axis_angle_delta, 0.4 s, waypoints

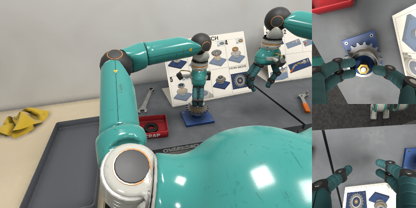R 445 -278 144, 0 0 -100, 0 100 0, 48, tips 0 -33 145, 12 32 147, -12 32 147. L 486 -46 81, 0 0 -100, 94 -34 0, 29, tips 0 24 130, 12 -23 131, -12 -22 131. Base. Camera -152 200 515, 83 -10 -54, -16 -98 -7

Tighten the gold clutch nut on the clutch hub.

right position: 0.0 0.0 0.0; gripper: 4.9; thumb: 0.0 0.0 0.0; index: 0.0 0.0 0.0; middle: 0.0 0.0 0.0
left position: 0.1 0.1 0.0; rotation: 0.00 0.00 1.00 50.2; gripper: 2.9; thumb: 0.0 0.0 0.0; index: 0.0 0.0 0.0; middle: 0.0 -0.1 0.0
base: 0.0 0.0 0.0
